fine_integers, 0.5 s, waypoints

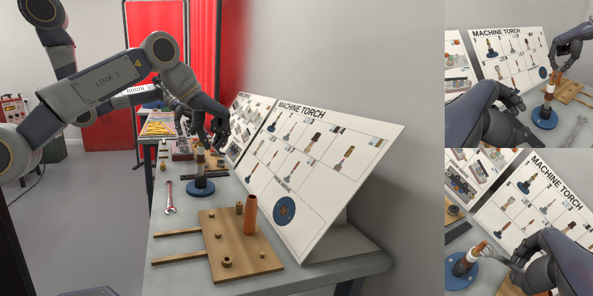R 530 -105 168, 4 1 -100, 98 21 4, 7, tips 15 35 124, 24 57 125, 6 57 126, -10 43 56, -22 42 51. L 479 111 151, -12 -66 -74, -90 39 -20, 25, tips 15 -27 124, 23 -67 126, 6 -67 126, -10 -40 66, -21 -40 59. Base. Camera 432 -605 328, 23 92 -32, 97 -23 4
52984,-10471,16848,19534,24230,508,726,1467,3522,12376,2360,5748,12499,619,5747,12561,-1000,4293,5621,-2178,4162,5107,47898,11065,15133,13203,-21918,7296,2519,1460,-2684,12448,2339,-6665,12564,578,-6740,12568,-1023,-4038,6577,-2140,-3954,5926,0,0,0

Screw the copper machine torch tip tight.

52867,-10246,16918,19535,24230,517,0,1662,4520,12176,2277,5292,12337,562,5246,12338,-1017,4280,5596,-2111,4075,5173,47880,11070,15142,13205,-21921,7291,2518,1425,-2619,12449,2338,-6664,12566,575,-6745,12565,-1031,-4035,6585,-2105,-3959,5933,-2,-1,-1
